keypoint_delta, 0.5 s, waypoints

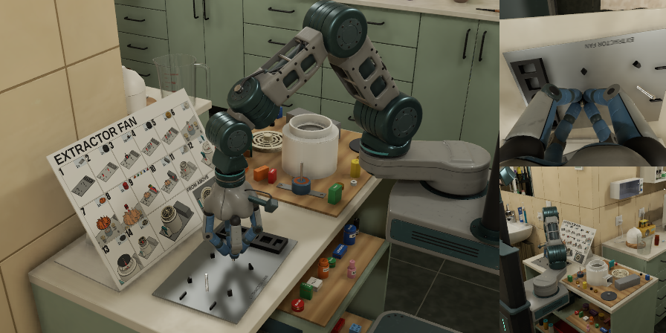R -46 755 1048, 1 100 0, -98 1 -18, 12, tips 0 -15 157, 15 0 157, 0 16 157, -16 0 157. Base. Camera 797, -1 47 88, 100 1 0

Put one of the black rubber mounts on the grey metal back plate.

R501504501487500496509500500t500507497i485502492m499486492r515502492
